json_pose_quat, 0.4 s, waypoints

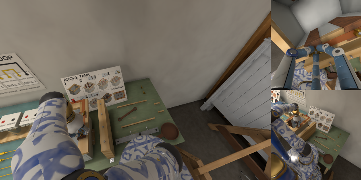R 296 325 224, 0 0 -100, 54 -84 0, 12, tips 0 -13 146, 13 3 145, -13 8 146. Base. Camera 15 129 773, 64 -19 -74, -29 -96 0
{"arm": {"position": [0.296, 0.325, 0.224], "rotation": [0.001, -0.960, -0.279, 0.001], "gripper": 0.012, "thumb": [0.000, -0.013, 0.146], "index": [0.013, 0.003, 0.145], "middle": [-0.013, 0.008, 0.146]}, "base": [0.000, 0.000, 0.000]}

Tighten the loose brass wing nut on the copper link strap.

{"arm": {"position": [0.298, 0.324, 0.225], "rotation": [0.000, -0.957, -0.289, 0.001], "gripper": 0.011, "thumb": [0.000, -0.014, 0.146], "index": [0.014, 0.003, 0.145], "middle": [-0.013, 0.008, 0.147]}}
